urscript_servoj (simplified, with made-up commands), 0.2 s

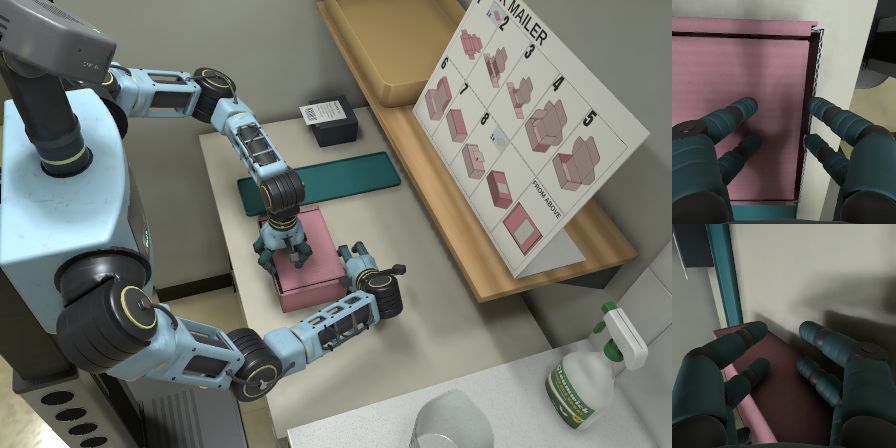R joints 31 2 -24 56 68 -71 96, 523 37 841, 1 82 -58, 0 -58 -82, 25, tips 19 -21 131, 19 20 131, -19 20 131, -19 -21 131. L joints 60 29 -84 110 63 -90 80, 371 48 890, -2 0 -100, -100 -1 2, 41, tips 19 27 131, 19 -30 131, -19 -28 131, -19 28 131. Torso joints 761. Base. Camera 201 -649 1906, 24 58 -78, 95 -32 6
right: servoj([0.5402, 0.0276, -0.4121, 0.9715, 1.1879, -1.2414, 1.6730])
right: rq_move(198)
right: set_thumb([0.019, -0.021, 0.131])
right: set_index([0.019, 0.020, 0.131])
right: set_middle([-0.019, 0.020, 0.131])
right: set_ring([-0.019, -0.021, 0.131])
left: servoj([1.0408, 0.5002, -1.4685, 1.9129, 1.0944, -1.5757, 1.3993])
left: rq_move(161)
left: set_thumb([0.019, 0.027, 0.131])
left: set_index([0.019, -0.030, 0.131])
left: set_middle([-0.019, -0.028, 0.131])
left: set_ring([-0.019, 0.028, 0.131])
set_torso([0.761])
set_base([0.000, 0.000, 0.0000])

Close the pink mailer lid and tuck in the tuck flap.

right: servoj([0.5382, 0.0279, -0.4114, 0.9737, 1.1883, -1.2402, 1.6732])
right: set_thumb([0.019, -0.021, 0.130])
right: set_middle([-0.019, 0.020, 0.132])
left: servoj([1.0399, 0.4936, -1.4669, 1.8982, 1.1075, -1.5799, 1.3908])
left: rq_move(159)
left: set_thumb([0.018, 0.030, 0.131])
left: set_index([0.019, -0.028, 0.131])
left: set_middle([-0.019, -0.030, 0.131])
left: set_ring([-0.019, 0.031, 0.131])
